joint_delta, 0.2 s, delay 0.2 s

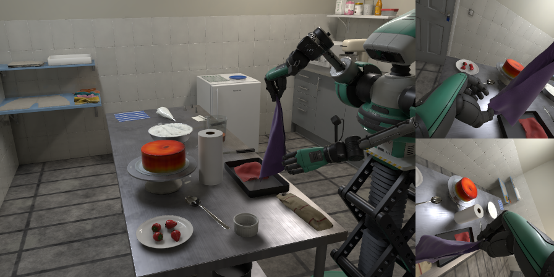R joints 133 0 -115 66 98 -113 88, 493 -56 1292, -20 -29 -94, 68 -72 8, 0, tips 15 40 125, 24 50 126, 4 47 126, -12 47 121, -28 49 109. L joints 125 49 -146 124 151 21 23, 471 40 1091, 8 -86 -50, -100 -9 0, 29, tips 15 -25 124, 21 -69 125, 4 -69 125, -13 -70 121, -27 -72 109. Torso joints 351. Base. Camera 1100 1073 1594, -28 -90 -34, -95 30 -1

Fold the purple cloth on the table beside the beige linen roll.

Rt503519493i496488495m500495497r500501501l500501500 L479452515492523535504501t500501500i500500500m500500500l500500500 B500500500
